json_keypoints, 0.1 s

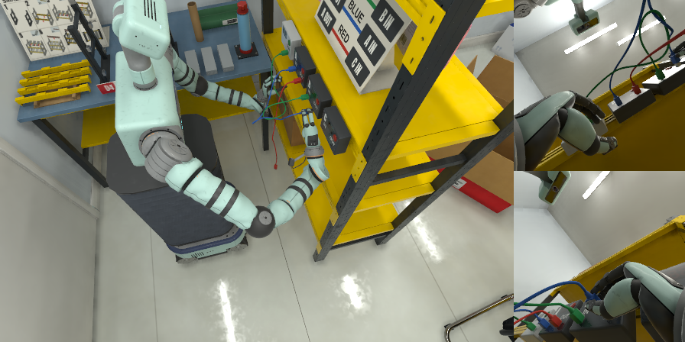R 505 -103 1066, 10 99 5, -1 -5 100, 9, tips 13 28 104, 18 49 105, 3 50 106. L 510 177 948, 83 -33 46, 48 -2 -88, 34, tips 13 -16 104, 18 -62 105, 4 -62 105. Base. Camera 229 -717 1829, 8 50 -86, 97 -23 -5
{"right": {"points": [492.8, -221.9, 1059.8, 504.7, -101.9, 1052.1, 504.4, -103.4, 1080.6], "thumb": [12.9, 28.3, 104.4], "index": [17.8, 49.3, 105.0], "middle": [3.2, 49.7, 105.5]}, "left": {"points": [411.3, 216.5, 893.1, 523.2, 176.4, 924.5, 497.5, 177.6, 971.7], "thumb": [13.0, -15.9, 104.4], "index": [17.7, -62.1, 105.1], "middle": [3.8, -62.3, 105.4]}, "base": [0.0, 0.0, 0.000]}

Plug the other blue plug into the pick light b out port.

{"right": {"points": [495.4, -222.2, 1060.2, 507.3, -102.4, 1056.7, 507.1, -103.5, 1076.7], "thumb": [15.2, 47.6, 96.6], "index": [17.1, 37.8, 100.2], "middle": [3.3, 42.0, 102.9]}, "left": {"points": [411.4, 216.6, 893.0, 523.3, 176.4, 924.4, 497.6, 177.6, 971.6], "thumb": [12.3, -15.9, 104.1], "index": [17.7, -62.2, 105.4], "middle": [4.2, -62.1, 105.5]}, "base": [-0.1, 0.0, 0.000]}
